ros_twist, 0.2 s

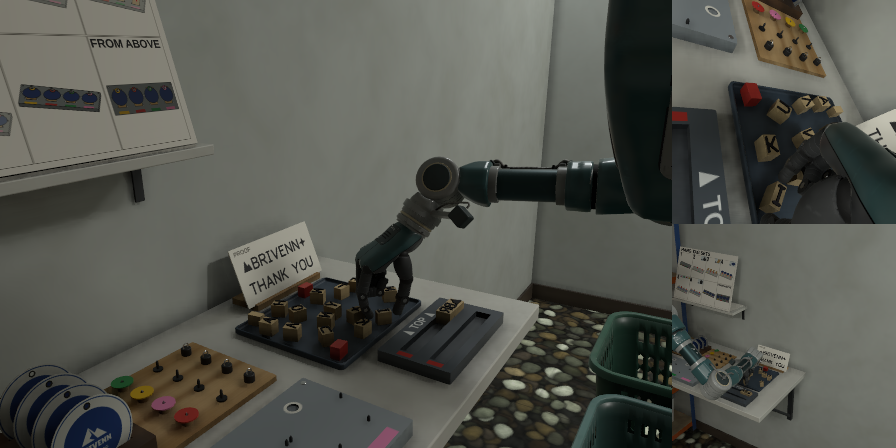R 427 -330 29, 0 0 -100, 70 71 0, 19, tips 15 23 124, 15 70 125, 6 44 74, -10 40 66, -21 39 59. Base. Camera 87 390 412, 49 -83 -29, -87 -50 -3

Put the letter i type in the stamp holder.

twist: {linear: {x: 0.000, y: 0.000, z: 0.000}, angular: {x: 0.00, y: 0.00, z: 0.00}}
gripper: {position: 0.016}
thumb: {thumb_x: -0.001, thumb_y: 0.012, thumb_z: 0.000}
index: {index_x: -0.004, index_y: -0.008, index_z: 0.000}
middle: {middle_x: 0.000, middle_y: 0.000, middle_z: 0.000}
ring: {ring_x: 0.000, ring_y: 0.000, ring_z: 0.000}
little: {little_x: 0.000, little_y: 0.000, little_z: 0.000}
cmd_vel: {linear: {x: 0.000, y: 0.000}, angular: {z: 0.00}}
